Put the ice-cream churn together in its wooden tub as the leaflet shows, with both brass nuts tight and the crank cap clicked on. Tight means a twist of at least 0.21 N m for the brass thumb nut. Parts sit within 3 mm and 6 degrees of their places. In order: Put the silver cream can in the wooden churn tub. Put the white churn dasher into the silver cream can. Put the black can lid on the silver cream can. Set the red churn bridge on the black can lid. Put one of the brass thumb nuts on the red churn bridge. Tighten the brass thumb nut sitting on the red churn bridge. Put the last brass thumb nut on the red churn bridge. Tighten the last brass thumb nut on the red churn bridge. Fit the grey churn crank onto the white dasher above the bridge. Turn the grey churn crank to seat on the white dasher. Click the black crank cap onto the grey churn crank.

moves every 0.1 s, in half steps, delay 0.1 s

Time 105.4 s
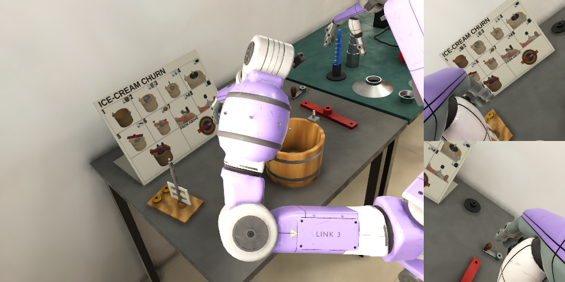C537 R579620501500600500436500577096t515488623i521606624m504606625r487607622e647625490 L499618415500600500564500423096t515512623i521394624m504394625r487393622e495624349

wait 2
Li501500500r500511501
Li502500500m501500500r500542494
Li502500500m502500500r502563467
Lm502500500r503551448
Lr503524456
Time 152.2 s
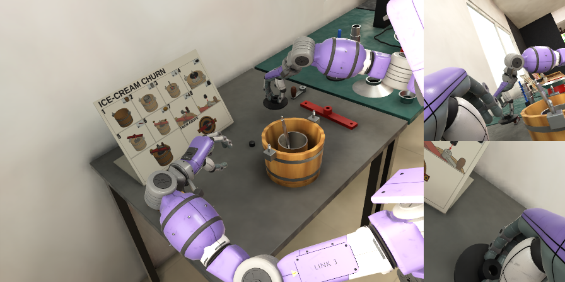C537 R530671524500600500436500577022t516529624i524566625m506566624r490543556e617638485 L484654434555567551476570433037t515479624i524428625m506428625r490460566e498662346

hold
hold
hold
hold
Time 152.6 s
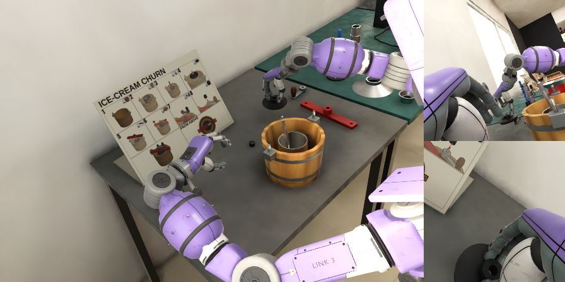C537 R530671524500600500436500577022t516529624i524566625m506566624r490543556e617638485 L484654434555567550476570433037t515479624i524428625m506428625r490460566e498662346

R501488493500498500500
R502474486500494500500
R502458477500492500500
R501448469500490500500
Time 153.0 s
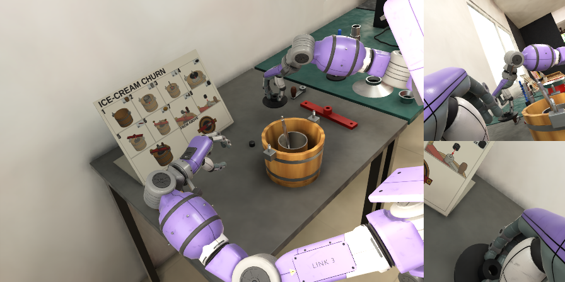C537 R530666521500600500433500575022t516529624i524566625m506566624r490543556e618636486 L484654434555567550476570433037t515479624i524428625m506428625r490460566e498662346

R501440466500488500500
R501440466499488499500
R500436465500488500500
R500438465500488500500
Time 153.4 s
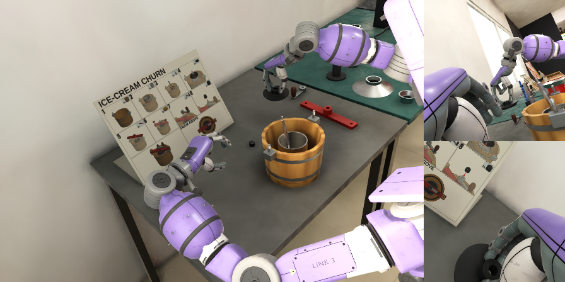C537 R530652513500600501426499568022t516529624i524566625m506566624r490543556e619630486 L484654434555567550476570433037t515479624i524428625m506428625r490460566e498662346

R501440466499488499500
R500442465499488499500
R498446460499486499500
R498452455499486499500
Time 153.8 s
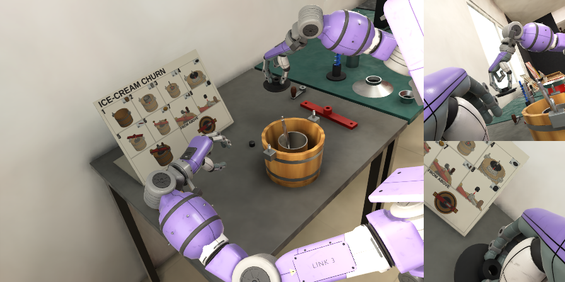C537 R530641506500600500421500561022t516529624i524566625m506566624r490543556e618624484 L484654434555567550476570433037t515479624i524428625m506428625r490460566e498662346

R496460448499484499500
R494470441498484496500
R493480437497484494500
R493490434497484494500
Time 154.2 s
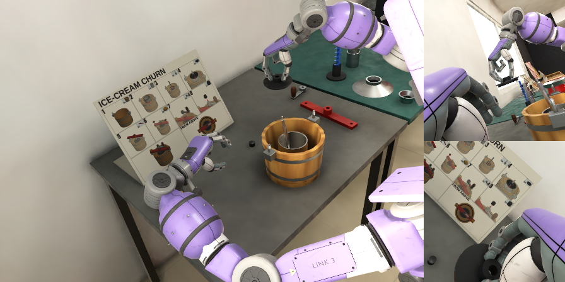C537 R529634494503600499414503552022t516529624i524566625m506566624r490543556e616620483 L484654434555567550476570433037t515479624i524428625m506428625r490460566e498662346

R493498434497486494500
R491500432497486494500
R490498431497486494500
R490498431497484494500
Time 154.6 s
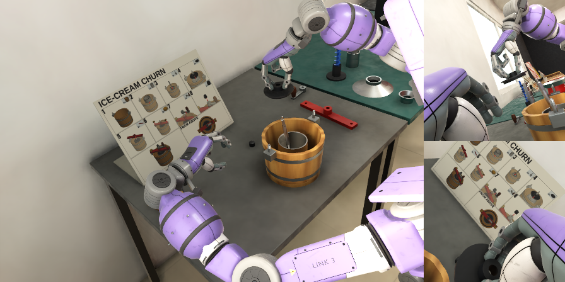C537 R528634477508600498409508541022t516529624i524566625m506566624r490543556e612619481 L484654434555567550476570433037t515479624i524428625m506428625r490460566e498662346

R493500434497484494500
R493502434497484492500
R491502435498486493500
R491504435498486493500
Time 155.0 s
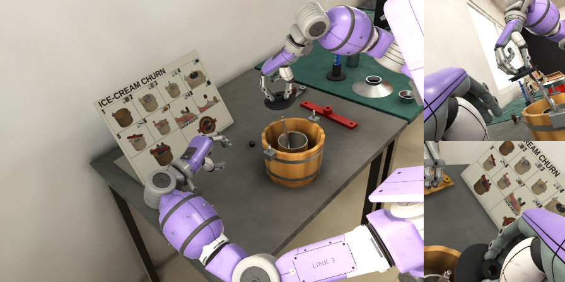C537 R526634465512599497406512531022t516529624i524566625m506566624r490543556e607618478 L484654434555567550476570433037t515479624i524428625m506428625r490460566e498662346

R495508449498490496500e488488489
R499512469498494496500e498492496
R502510489499498499500e504496501
hold
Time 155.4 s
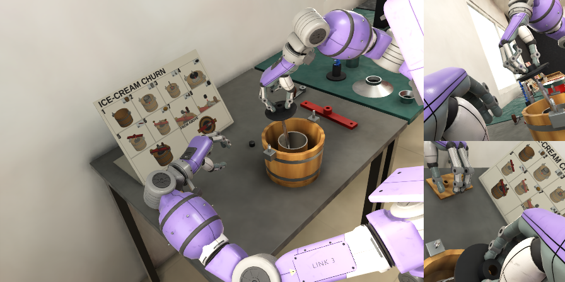C537 R526636457515599497405515526022t516529624i524566625m506566624r490543556e606616476 L484654434555567551476570433037t515479624i524428625m506428625r490460566e498661346

hold
hold
R499502501
R499506501
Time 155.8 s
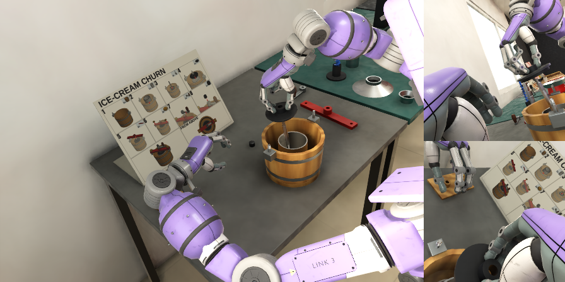C537 R526636457515599497405515526022t516529624i524566625m506566624r490543556e606616477 L484654434555567550476570433037t515479624i524428625m506428625r490460566e498662346

R499512501501500501500
R501514501t502518494i497489496m500492497
R501514501
R503516500
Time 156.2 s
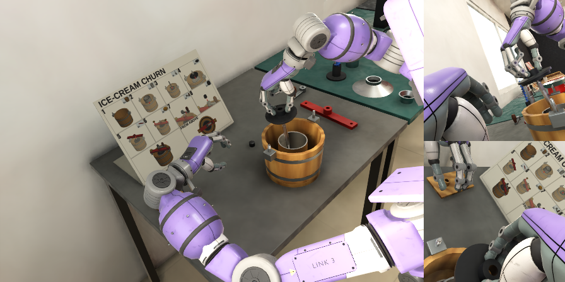C537 R526640458514599498405514526022t515528624i523565625m506566624r490543556e606618477 L484654434555567550476570433037t515479624i524428625m506428625r490460566e498662346

R503516500t502521494m500491497
R503516500t502524492i499487496m500490496
R504514498t501517495i499491498m500493498
R506516500t501516496
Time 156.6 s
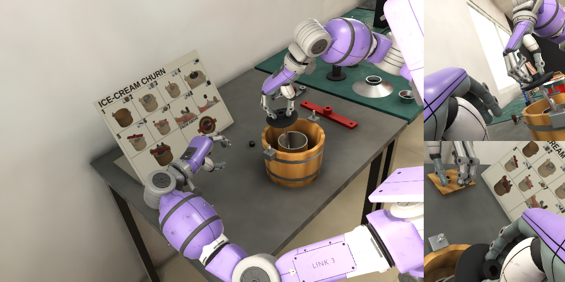C537 R526643457514599498405514526022t515528624i523565625m506566625r490543556e607620479 L484654434555567550476570433037t515479624i524428625m506428625r490460566e498662346

R506516500500500503500t502515496m500494498
R506516500t502514496
R503514500i499492498
R503512500t501513497i499493498m500494498
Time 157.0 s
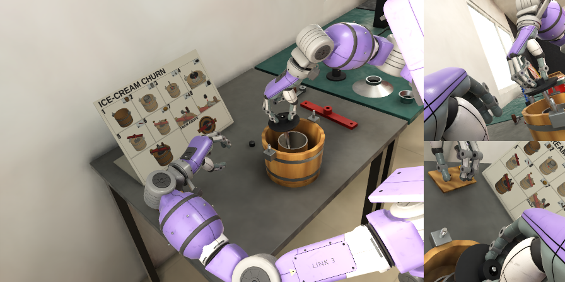C537 R527646457513599498404513526023t515528624i523566625m506566625r490543556e609622480 L484654434555567550476570433037t515479624i524428625m506428625r490460566e498662346

R503512500t501512497m500495498
R503508500
R501504499
hold
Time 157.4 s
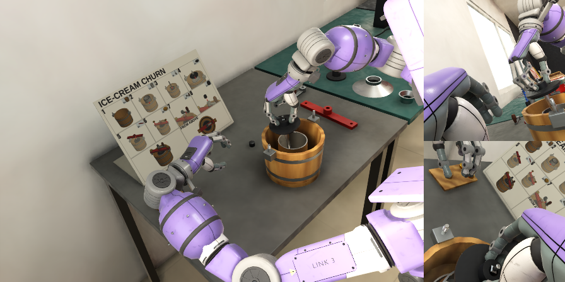C537 R528648457513599498404513527023t515528624i523566625m506566625r490543556e610623481 L484654434555567550476570433037t515479624i524428625m506428625r490460566e498662346

hold
R504500498500498503500
R507500498500500506500
R511500499502500507500
R511500499502500507500
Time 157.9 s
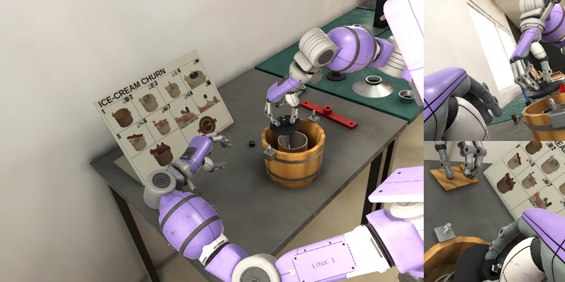C537 R529648457510599498404511526023t515528624i523566625m506566625r490543556e612624482 L484654434555567550476570433037t515479624i524428625m506428625r490460566e498662346

R513500498500500508500
R514500499500500508500
R514500499500500508500
R513502498500500508500
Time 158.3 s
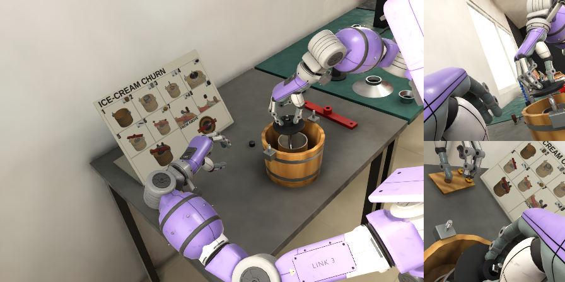C537 R531648457504600499404504526023t515528624i523566625m506566625r490543556e616626484 L484654434555567551476570433037t515479624i524428625m506428625r490460566e498662346

R511504499500500506500
R510504501502500504500
R506508500500500503500
R501510499
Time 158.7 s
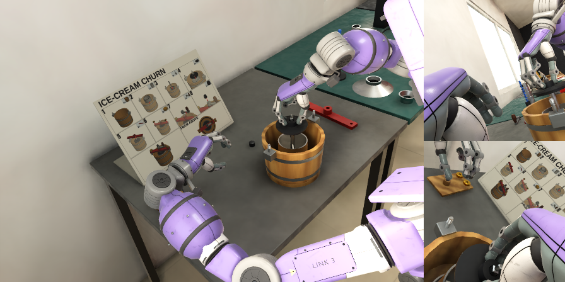C537 R534649457500600500403500526023t515528624i523566625m506566625r490543556e619627485 L484654434555567550476570433037t515479624i524428625m506428625r490460566e498662346

R499512499
R499512499
R500510500
R501508501
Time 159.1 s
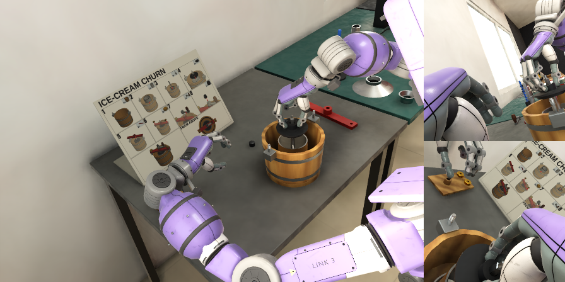C537 R533651456500600499404500526023t515528624i523566625m506566625r490543556e619629486 L484654434555567550476570433037t515479624i524428625m506428625r490460566e498662346

hold
hold
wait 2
R500502500
R500506500
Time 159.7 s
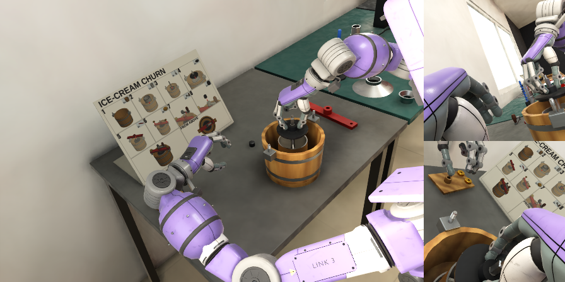C537 R534652457500600499404500526023t515528624i523566625m506566625r490543556e619629486 L484654434555567550476570433037t515479624i524428625m506428625r490460566e498662346

R500510500
R499514499
R499516499
R500516500
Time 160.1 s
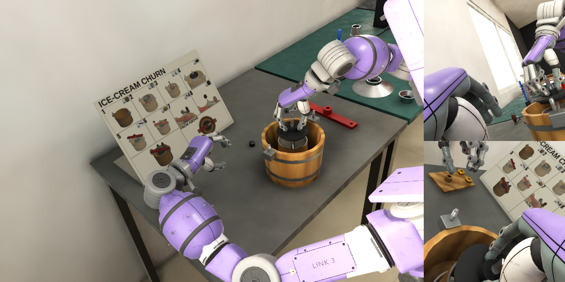C537 R533655456500600499404500526023t515528624i523566625m506566625r490543556e620631486 L484654434555567550476570433037t515479624i524428625m506428625r490460566e498662346

R501516501
R501516499
R501516499
R500516500
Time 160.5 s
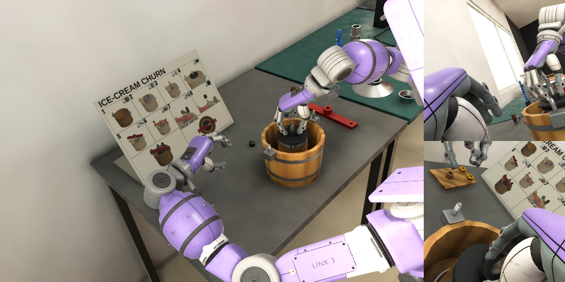C537 R534658456500600499404500526023t515528624i523566625m506566625r490543556e620633486 L484654434555567550476570433037t515479624i524428625m506428625r490460566e498662346

R499514501
R499514501
R500512500
R500510500t502513496
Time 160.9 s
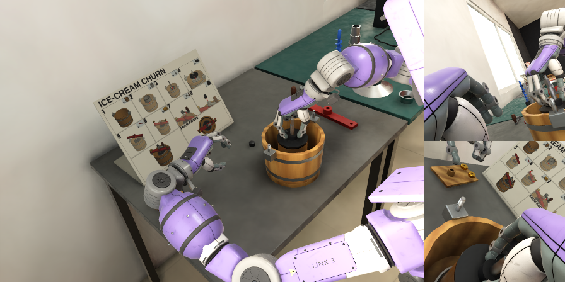C537 R533661457500600499404500526023t515528624i523565625m506566625r490543556e621634486 L484654434555567550476570433037t515479624i524428625m506428625r490460566e498662346

hold
Rt502515496m500494498
Ri499492498
Rt502518495i499491497m500492497
Rt503522493i499489496m500490496
R500504500t503524492i498488496
R500506500
Rm499490496
Rm499489496
hold
Rt503523492m500490496
